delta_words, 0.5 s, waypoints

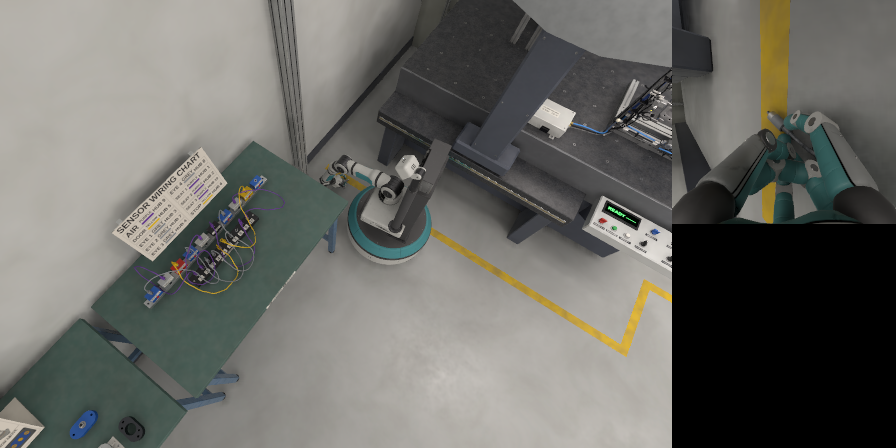R 139 2512 1438, 64 67 38, -77 60 22, 25, tips 0 23 109, 13 -4 147, -16 -18 82, -8 11 146, -23 -7 146. Base. Camera 2529, 3 92 39, 100 -3 0

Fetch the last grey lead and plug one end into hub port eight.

R down 5 away 1 tipaway 0 open 3t500504491i503505500m503501511r502504501 B500500500
